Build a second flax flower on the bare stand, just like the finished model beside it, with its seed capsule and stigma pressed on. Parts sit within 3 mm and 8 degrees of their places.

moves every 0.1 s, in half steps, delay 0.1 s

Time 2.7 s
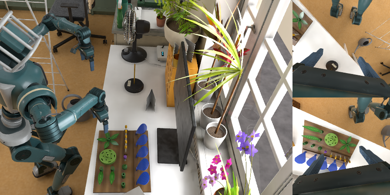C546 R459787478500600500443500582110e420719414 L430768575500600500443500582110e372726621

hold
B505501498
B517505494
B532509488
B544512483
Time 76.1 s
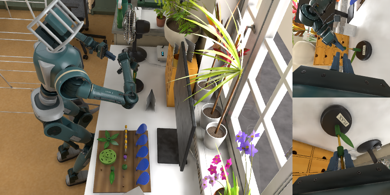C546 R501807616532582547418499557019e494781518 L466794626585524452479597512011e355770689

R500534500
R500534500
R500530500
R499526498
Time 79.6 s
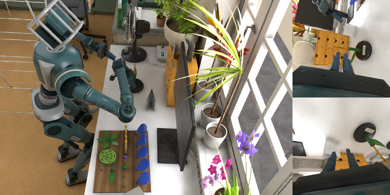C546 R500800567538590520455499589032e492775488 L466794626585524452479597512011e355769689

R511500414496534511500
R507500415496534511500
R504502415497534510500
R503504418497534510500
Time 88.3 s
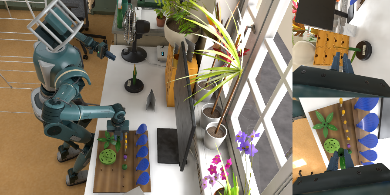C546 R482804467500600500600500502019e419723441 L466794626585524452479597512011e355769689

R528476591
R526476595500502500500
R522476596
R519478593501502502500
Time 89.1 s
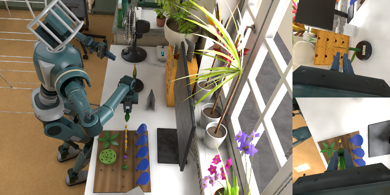C546 R493792509500600501600500499019e458749444 L466794626585524452479597512011e355769689

R516484598e605562597
R515480601499500498500e590520597
R514482599e573490591
R511484594500502500500e558474581
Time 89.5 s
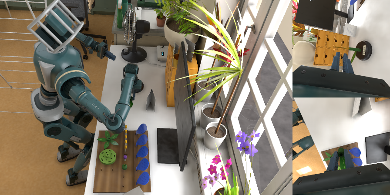C546 R496788530500600500600500498019e481765464 L466794626585524452479597512011e355770690

R508482594e550462577
R503484598e543454578
R503488598502502499500e536450578
R503490595e528444574
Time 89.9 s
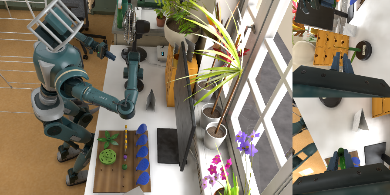C546 R498785551500600500600500497019e493757482 L466794626585524452479597512011e355769689

R504492592e521442574 Le500506500
R503490595503502500500e514452579
R502490596
R500490597
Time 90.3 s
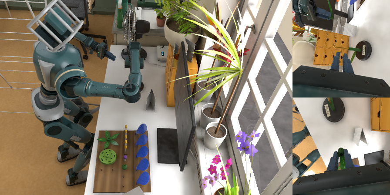C546 R499783572500600500600500495019e498746500 L466794626585524452479597512011e355770689

R499494598
R499492598500502500500
R499490596
R499490593502502499500
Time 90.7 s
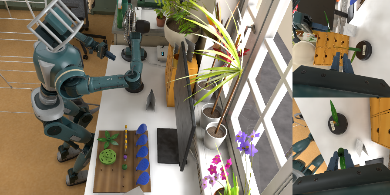C546 R499781593500600500600500494019e498743521 L466794626585524452479597512011e355770689

R500500580
R503512565
R504526542
R502536519
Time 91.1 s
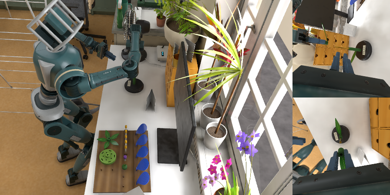C546 R499780611500600500600500493019e494741539 L466794626585524452479597512011e355770689

R501534504
R500524500
R500512500
hold
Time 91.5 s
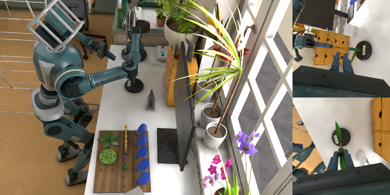C546 R499787613500600501600500493019e494744540 L466794626585524452479597512011e355770689

hold
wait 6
R500502500498500501500
R499506498496500501500
R498510497
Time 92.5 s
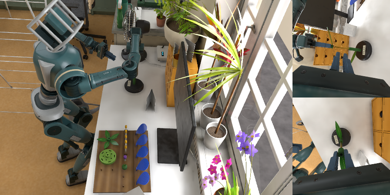C546 R499787613500600500600500493019e494745540 L466794626585524452479597512011e355770689

R500512497
R502510499
R501506502
R500504500
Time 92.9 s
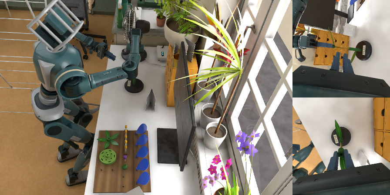C546 R499790613500600499600500493019e494746541 L466794626585524452479597512011e355770689

hold
hold
R500502500
hold
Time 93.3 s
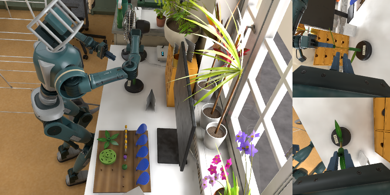C546 R499790613500600499600500493019e494746541 L466794626585524452479597512011e355770689

R500502500
R500502500
R500504500
R500506500
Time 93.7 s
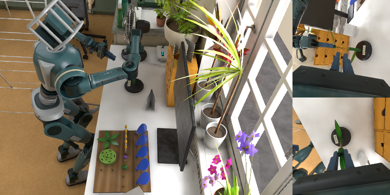C546 R499791613500600499600500493019e494746541 L466794626585524452479597512011e355770689

R500506500
R500506500
R500508500
R499510498
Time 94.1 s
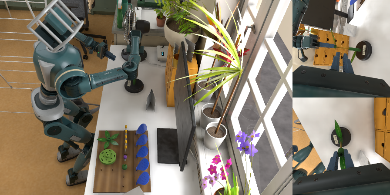C546 R499792613500600499600500493019e494747541 L466794626585524452479597512011e355770689

R499510498
R499510498
R499510498
R500506500
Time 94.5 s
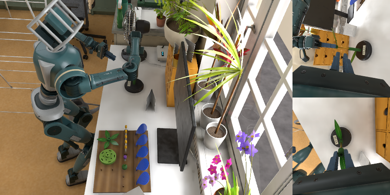C546 R499794613500600499600500493019e494748540 L466794626585524452479597512011e355770689

hold
hold
R500504500
R500508500
R500514500
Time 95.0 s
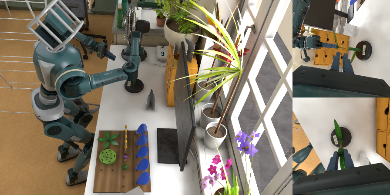C546 R499795613500600499600500493019e494749540 L466794626585524452479597512011e355770689

R499518498
R499526498
R500532500
R500534500498500501500
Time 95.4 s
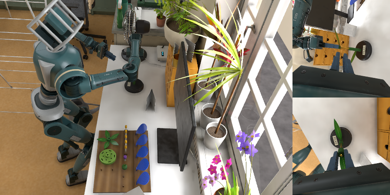C546 R499799613500600499600500493019e494751540 L466794626585524452479597512011e355770689

R500534500
R500534500
R500532497
R500526497
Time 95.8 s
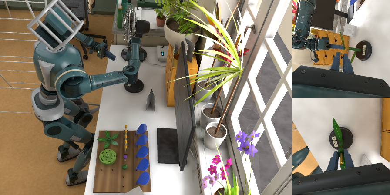C546 R499807613500600498600500493019e494754540 L466794626585524452479597512011e355770689

R499522498
R499514498
R500510500
hold
